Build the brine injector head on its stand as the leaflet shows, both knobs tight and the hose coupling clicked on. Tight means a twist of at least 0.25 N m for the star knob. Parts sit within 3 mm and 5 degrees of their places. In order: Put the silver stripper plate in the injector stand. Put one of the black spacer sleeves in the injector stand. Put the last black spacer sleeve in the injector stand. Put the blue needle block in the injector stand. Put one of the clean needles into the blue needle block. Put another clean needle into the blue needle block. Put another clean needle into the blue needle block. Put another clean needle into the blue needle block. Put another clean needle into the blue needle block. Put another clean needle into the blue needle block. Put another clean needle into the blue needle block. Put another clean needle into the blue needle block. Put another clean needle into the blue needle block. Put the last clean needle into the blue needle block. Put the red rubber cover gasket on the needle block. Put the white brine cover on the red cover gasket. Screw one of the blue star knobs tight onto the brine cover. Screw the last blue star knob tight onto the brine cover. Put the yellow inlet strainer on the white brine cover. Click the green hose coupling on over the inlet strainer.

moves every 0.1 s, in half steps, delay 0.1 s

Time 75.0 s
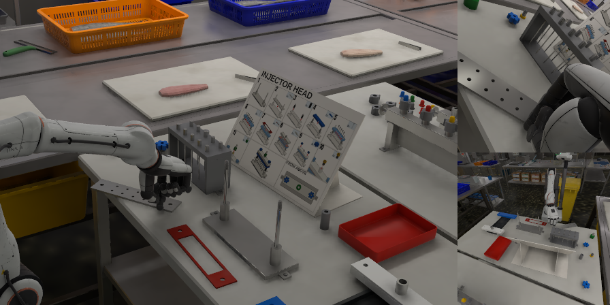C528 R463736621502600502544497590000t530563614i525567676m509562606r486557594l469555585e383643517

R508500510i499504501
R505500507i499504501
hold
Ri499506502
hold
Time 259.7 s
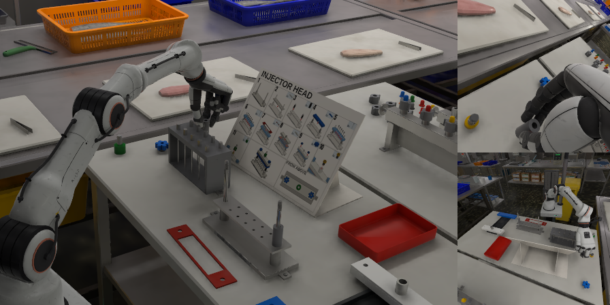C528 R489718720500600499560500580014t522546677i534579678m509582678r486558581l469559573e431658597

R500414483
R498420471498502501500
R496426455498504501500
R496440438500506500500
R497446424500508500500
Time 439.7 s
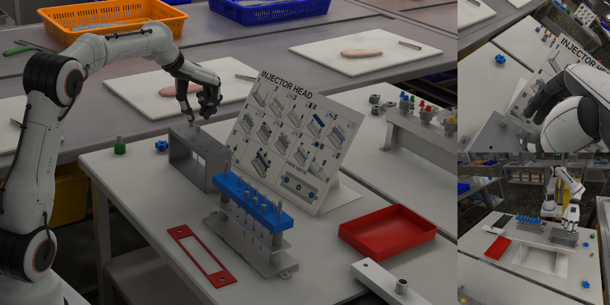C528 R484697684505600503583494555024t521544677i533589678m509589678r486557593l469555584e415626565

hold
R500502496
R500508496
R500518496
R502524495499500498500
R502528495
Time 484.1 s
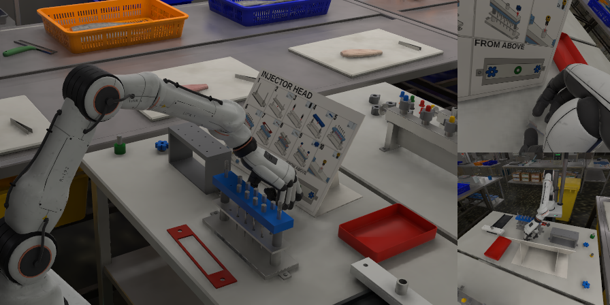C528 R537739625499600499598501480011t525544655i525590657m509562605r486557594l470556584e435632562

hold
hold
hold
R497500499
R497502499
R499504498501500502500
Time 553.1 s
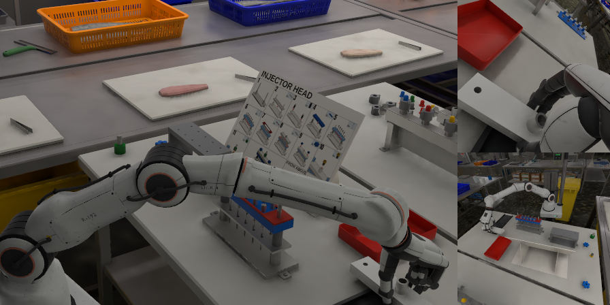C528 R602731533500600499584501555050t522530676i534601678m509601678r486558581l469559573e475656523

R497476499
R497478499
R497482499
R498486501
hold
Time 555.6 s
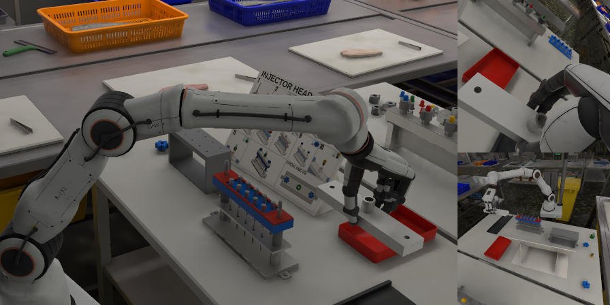C528 R577683539501600499584500555050t522530676i534601678m509601678r486560579l469560572e451632527

R447494541
R444496545
R444496545
R445496547
R449496545
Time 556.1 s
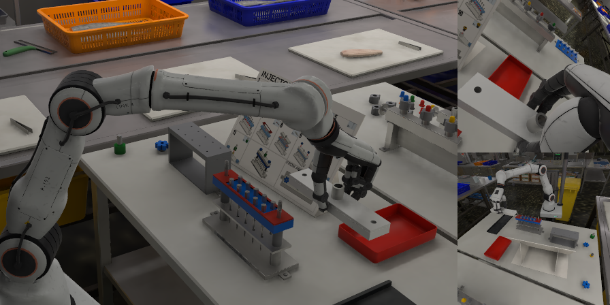C528 R562683551501600499584500555050t522530676i534601678m509601678r486560579l469560572e435624531

R447496546
R447496541
R447496541
R446494544
R446492544
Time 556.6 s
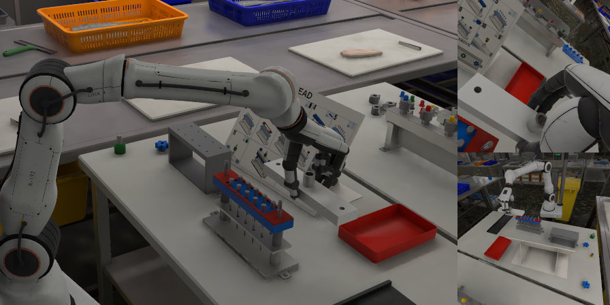C528 R548683563501600499584500555050t522530676i534601678m509601678r486560579l469560572e421619533

R448494543
R448496543
R446496544
R447496541
R447496541
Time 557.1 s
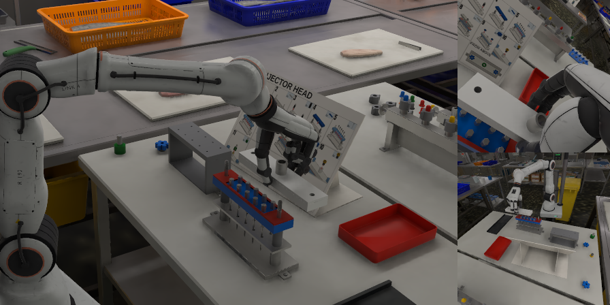C528 R534683575501600499584500555050t522530676i534601678m509601678r486560579l469560572e409618533

R450498543
R449498545
R454500541
R469506527t501528494m500485495r500501500
R486512509
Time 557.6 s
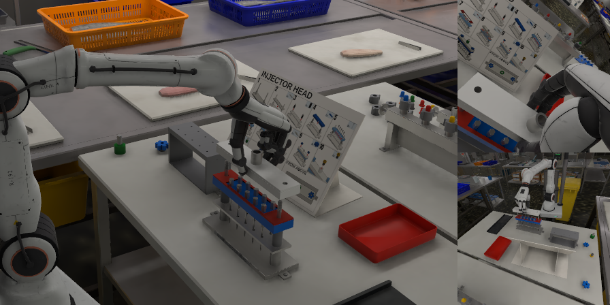C528 R521683586501600499584500555050t522530676i534601678m509601678r486560579l469560572e399617531

R498510501
hold
hold
hold
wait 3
R501498497
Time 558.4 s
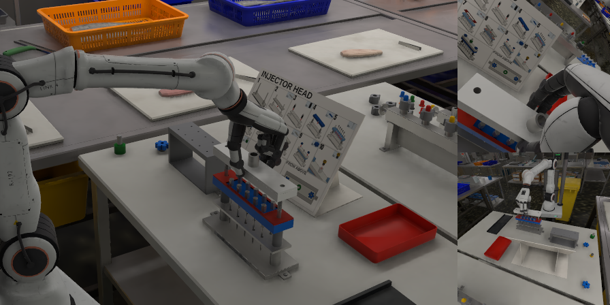C528 R520686587501600499583500555050t521530677i534601678m509601678r486561580l469560572e398617531

hold
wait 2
R497498499
hold
R498500501
R498504501
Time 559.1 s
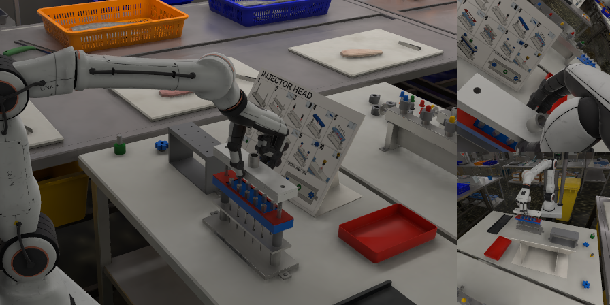C528 R521686587501600499583500555050t521530677i534601678m509601678r486561580l469560572e398617531

R498506501502502499500
R498504501
R498502501
R498502501
R498502501500502500500
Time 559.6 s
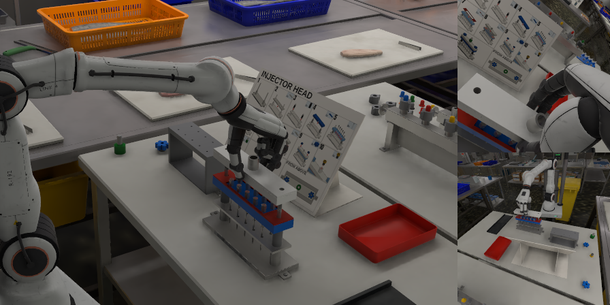C528 R520688587501600500584499554050t521530677i534601678m509601678r486561580l469560572e398617530

hold
hold
R499498498t503529493
hold
hold
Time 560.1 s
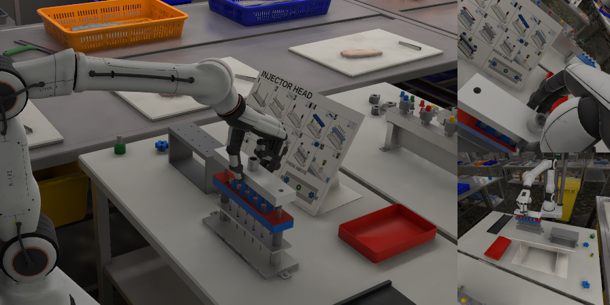C528 R520689587501600500584499554050t521530677i534601678m509601678r486561580l469560572e398617530

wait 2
R499498498
R499500498498498501500
hold
R498496501500500500500
R497496499
hold
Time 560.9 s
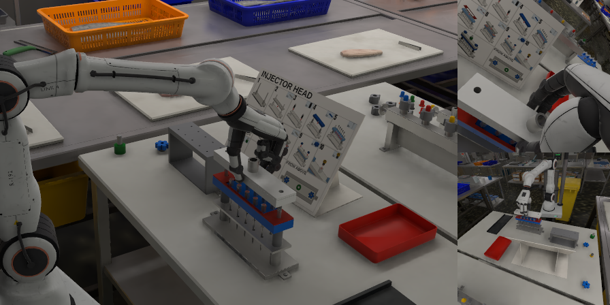C528 R520689587501600499584500554050t522530677i534601678m509601678r486561580l469560572e398617531

hold
R500498500
hold
R499500498
R499502498
R499504498
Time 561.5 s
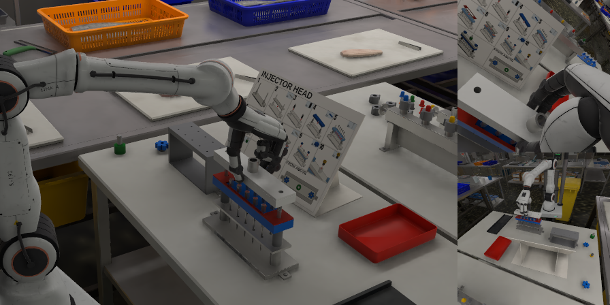C528 R520690587501600499584500554050t522530677i534601678m509601678r486561580l469560572e398617531

R500502500
R500500500
R498500501
hold
hold
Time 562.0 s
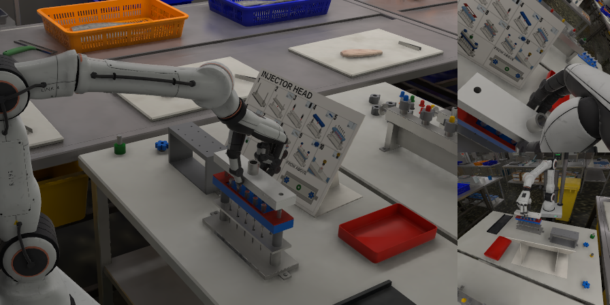C528 R520691587501600499584500554050t522530677i534601678m509601678r486561580l469560572e399617531

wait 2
R499498498
R499502498
R497506499
R498506501
R500504500
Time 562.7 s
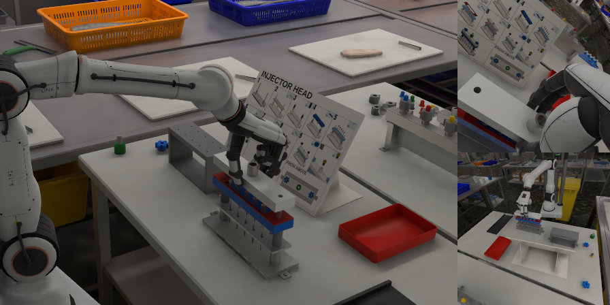C528 R520693587501600499584500554050t522530677i534601678m509601678r486561580l469560572e399617531

R499504498
R499504498
R499502498
R499500498
hold
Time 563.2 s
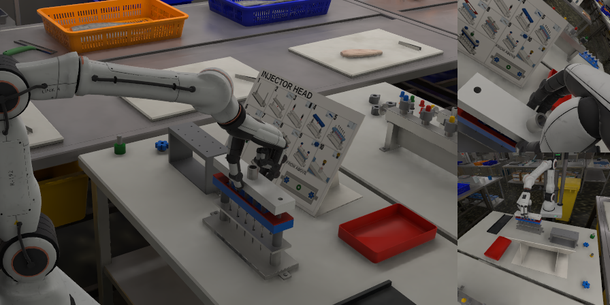C528 R520694587501600499584500554050t522530677i534601678m509601678r486561580l469560572e399617531

hold
R498498501
hold
R499500498
R499502498
R499502498
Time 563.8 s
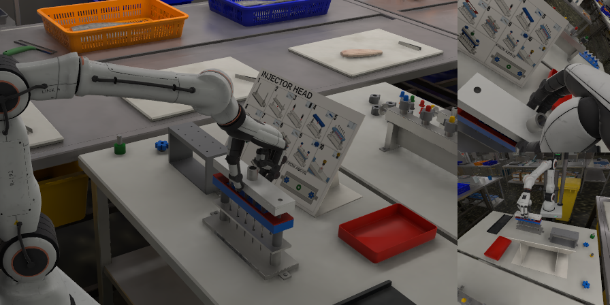C528 R520695587501600499584500554050t522530677i534601678m509601678r486561580l469560572e399617531

R499502498
R499502498
R499502498
R499500498
R499500498
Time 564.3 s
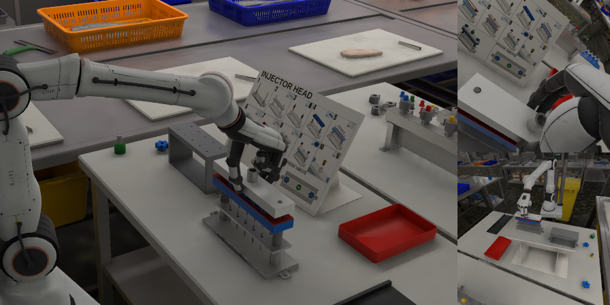C528 R520696587501600499584500554050t522530677i534601678m509601678r486561580l469560572e399617531

hold
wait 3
R498498501
R498500501
R500500500
R500500500
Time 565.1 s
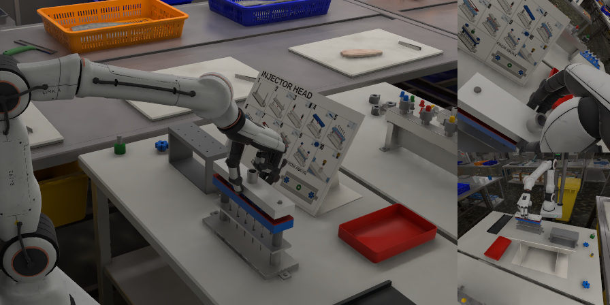C528 R520697587501600499584500554050t522530677i534601678m509601678r486561580l469560572e399617531

R499500498
hold
hold
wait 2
R498498501
R498502501
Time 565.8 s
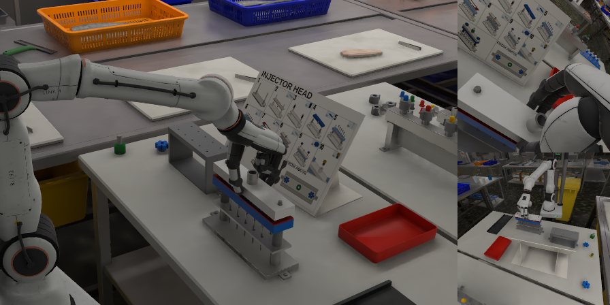C528 R520698587501600499584500554050t522530677i534601678m509601678r486561580l469560572e399617531

R499504498
R499504498
R500502500
R498502501
R498502501
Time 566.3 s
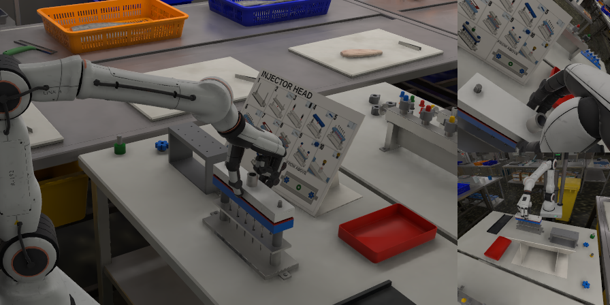C528 R520699587501600499584500554050t522530677i534601678m509601678r486561580l469560572e400617531

R497502499
R499502498
hold
hold
R499500498t502521496i499489498m499489497
Rt500507499i500496499m500496499
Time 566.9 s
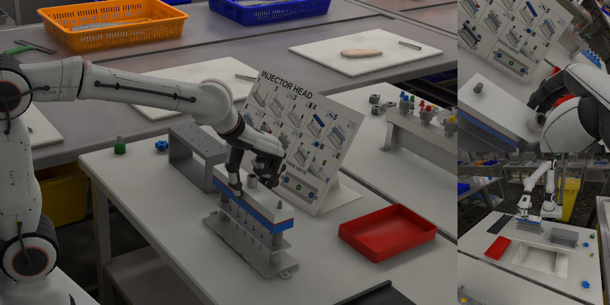C528 R520700587501600499584500554050t522530677i534601678m509601678r486561580l469560572e400617531

Rt500499500i500501500m500501500
Rt500499500i500501500m500501500
Rt500499500i500502500m500502500
Rt500498500i500502500m500502500
Rt500495500i500506500m500506500r500499502l500499502
Rt500491500i499510500m500510500r500496505
Rt500493500i499508500r500497509l501497507
R498498501t500497500r500500506l502496506
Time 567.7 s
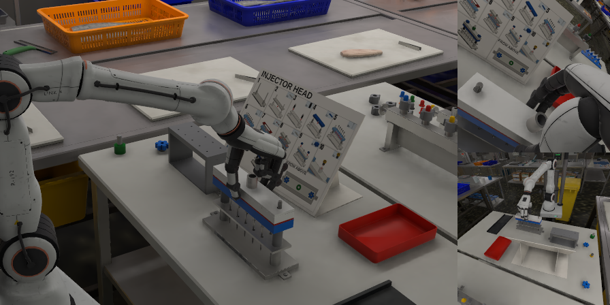C528 R520700587501600499584500554069t522521677i534611678m509611679r486558583l468559574e400617531

Ri500501500r500500504l501498507
Rm500500499r500500503l501499505
Rl500501504
Rr500500503l500500503
Rr500500503
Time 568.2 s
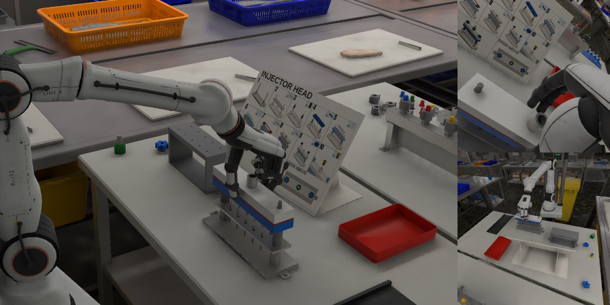C528 R520700587501600499584500554072t522520677i533613678m509614678r486558590l470556583e400617531

hold
Rr500500502
hold
R499492498e500492500
R499478498e500480500
R500464500e500466500
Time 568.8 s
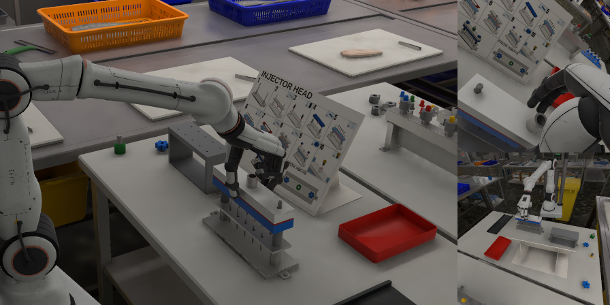C528 R520699587501600499584500554072t522520677i533613678m509614678r486557594l469555585e400617531

R500454500e500460500
R500448500500498500500e497458499
R499448498e497458499
R499456498e498460501
R500460500e500460500
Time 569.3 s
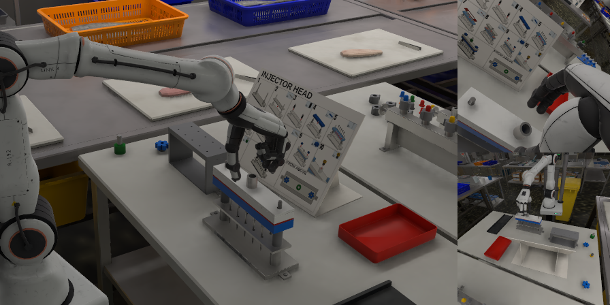C528 R520686587501600499584500555072t522520677i533613678m509614678r486557594l469555585e399606531

R500460500e500458500
R499462498e500458500
R499460498e498458501
R500458500e497460499
R500458500e498460501
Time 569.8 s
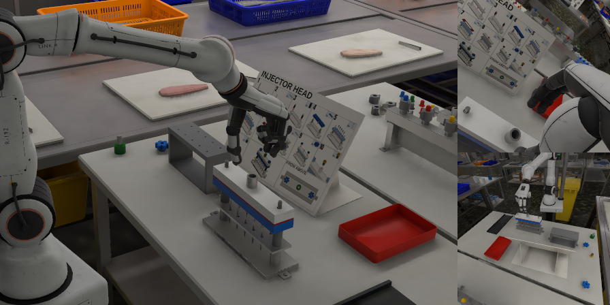C528 R520675587501600499584500555072t522520677i533613678m509614678r486557594l469555585e400595531

R497462499e500460500
R499470498e500460500
R500482500e500470500
hold
hold
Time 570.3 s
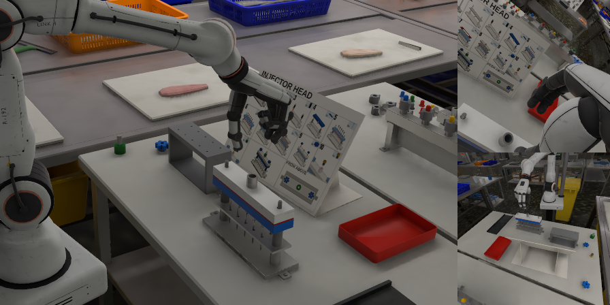C528 R520668587501600499584500555072t522520677i533613678m509614678r486557594l469555585e400585531

hold
hold
hold
B501503500
B504511500
B507523500
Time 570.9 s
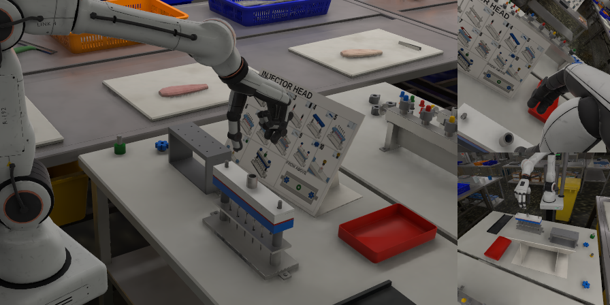C528 R520668588501600499584500555072t522520677i533613678m509614678r486557594l469555585e400585531

B511535500
B515545500
B517552500
B519558500
B519559500
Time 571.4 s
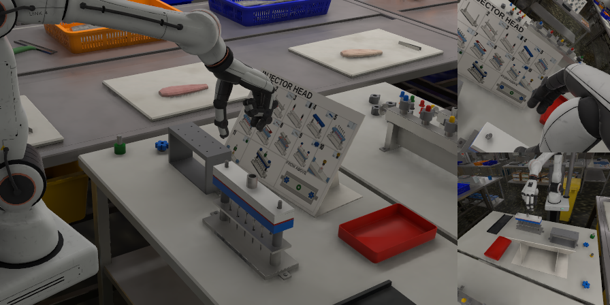C528 R511668607501600499584500555072t522520677i533613678m509614678r486557594l469555585e390585551

B519560499
B518555499
B516548500
B514541500
B510532500
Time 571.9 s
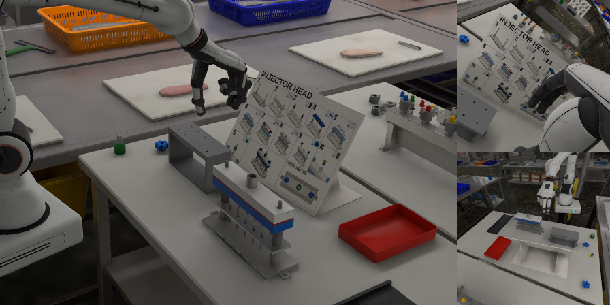C528 R497668636501600499584500555072t522520677i533613678m509614678r486557594l469555585e376585580

B506520500
B503508500
hold
hold
hold
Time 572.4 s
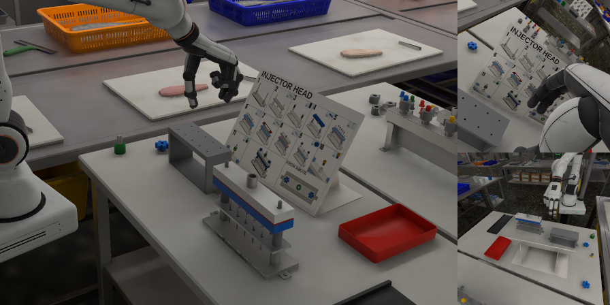C528 R493668645501600499584500555072t522520677i533613678m509614678r486557594l469555585e372585589

hold
R495502508500496500500
R489506517500490500500
R480510531500484500500
R472514545500478500500
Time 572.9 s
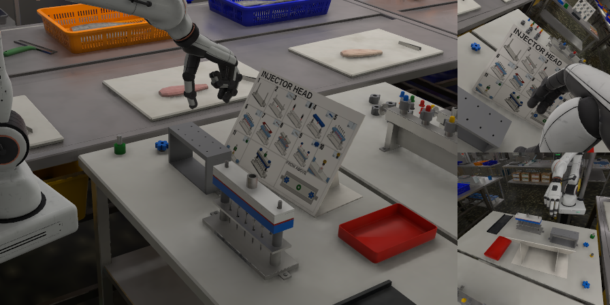C528 R492669647501600499582500558072t522520677i533613678m509614678r486557594l469555585e373585589

R468514551500476500500m500499500
R470514550500476500500
R468514551501474502500
R469516553503474501500
R469514553503476501500t500501500i500499500
